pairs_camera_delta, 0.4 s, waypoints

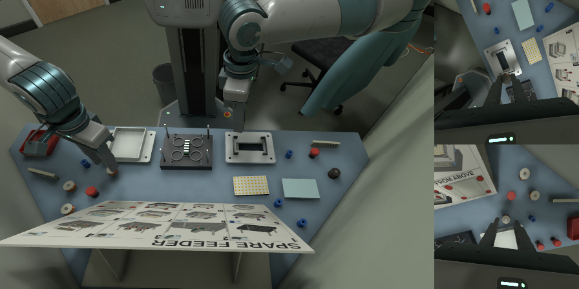R -300 49 586, -3 56 83, -92 -34 20, 42. L 60 -58 582, 7 57 82, -25 80 -54, 26. Base. Camera 578, 2 -56 -83

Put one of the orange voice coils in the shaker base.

R: position x=+0 y=+0 z=+0 | L: position x=-108 y=+5 z=+15 rotation rx=+0.2 ry=-7.0 rz=-10.4 grip=-25 | base forward=+0 left=+0 turn_left=+0.0
